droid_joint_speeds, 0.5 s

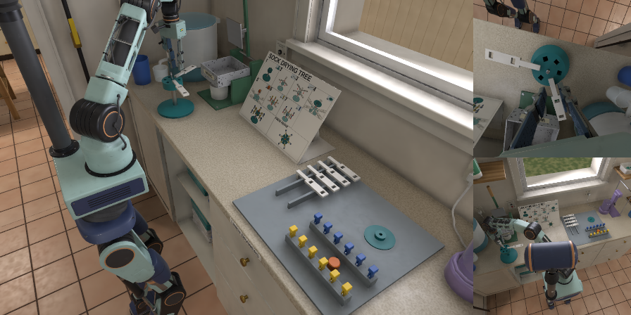R joints -34 45 26 63 -18 76 29, 443 454 207, 0 0 -100, -48 88 0, 30. Torso joints 430. Base. Camera -38 -853 793, 40 67 -63, 86 -52 0

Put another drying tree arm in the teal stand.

[0.18, -0.27, 0.00, 0.25, 0.10, 0.01, 0.00, 0.78, 0.000, 0.000, 0.000, 0.000]
